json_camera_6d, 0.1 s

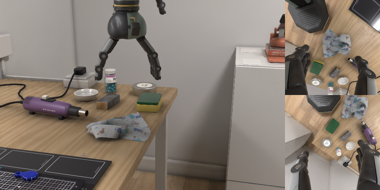R -4 -252 1033, 1 95 31, -86 16 -48, 126, tips 0 -75 145, 23 74 147, 0 74 147, -23 74 147. L -36 -55 852, 0 95 31, -98 6 -17, 123, tips 0 72 145, 23 -69 147, 0 -69 147, -23 -69 147. Camera 366, -1 -95 -31
{"right": {"position": [-0.004, -0.252, 1.033], "rotation": [0.503, 0.260, -0.824, -0.864, 0.162, -0.476], "gripper": 0.126, "thumb": [0.000, -0.075, 0.145], "index": [0.023, 0.074, 0.147], "middle": [0.000, 0.074, 0.147], "ring": [-0.023, 0.074, 0.147]}, "left": {"position": [-0.036, -0.055, 0.852], "rotation": [0.180, 0.302, -0.936, -0.984, 0.059, -0.169], "gripper": 0.123, "thumb": [0.000, 0.072, 0.145], "index": [0.023, -0.069, 0.147], "middle": [0.000, -0.069, 0.147], "ring": [-0.023, -0.069, 0.147]}}

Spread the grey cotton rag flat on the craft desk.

{"right": {"position": [-0.004, -0.252, 1.033], "rotation": [0.503, 0.260, -0.824, -0.864, 0.161, -0.477], "gripper": 0.126, "thumb": [0.000, -0.075, 0.145], "index": [0.023, 0.074, 0.147], "middle": [0.000, 0.074, 0.147], "ring": [-0.023, 0.074, 0.147]}, "left": {"position": [-0.033, -0.045, 0.856], "rotation": [0.188, 0.300, -0.935, -0.982, 0.063, -0.177], "gripper": 0.105, "thumb": [0.000, 0.061, 0.145], "index": [0.023, -0.059, 0.147], "middle": [0.000, -0.059, 0.147], "ring": [-0.023, -0.059, 0.147]}}
